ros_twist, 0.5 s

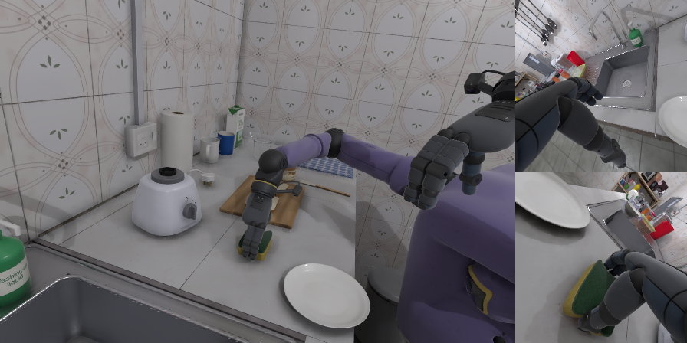R 507 -398 17, 5 -5 -100, 69 73 0, 72, tips 17 -4 105, 26 83 106, 7 83 106. L 449 -61 314, 0 0 -100, -100 0 0, 83, tips 17 11 104, 26 -92 107, 7 -92 107. Camera 817 115 436, -46 -81 -36, -89 45 12

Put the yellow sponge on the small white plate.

right_twist: {linear: {x: 0.042, y: -0.043, z: 0.001}, angular: {x: 0.00, y: 0.00, z: 0.00}}
right_gripper: {position: 0.057}
right_thumb: {thumb_x: 0.000, thumb_y: 0.000, thumb_z: 0.000}
right_index: {index_x: 0.000, index_y: 0.000, index_z: 0.000}
right_middle: {middle_x: 0.000, middle_y: 0.000, middle_z: 0.000}
left_twist: {linear: {x: 0.000, y: 0.000, z: 0.000}, angular: {x: 0.00, y: 0.00, z: 0.00}}
left_gripper: {position: 0.083}
left_thumb: {thumb_x: 0.000, thumb_y: 0.000, thumb_z: 0.000}
left_index: {index_x: 0.000, index_y: 0.000, index_z: 0.000}
left_middle: {middle_x: 0.000, middle_y: 0.000, middle_z: 0.000}
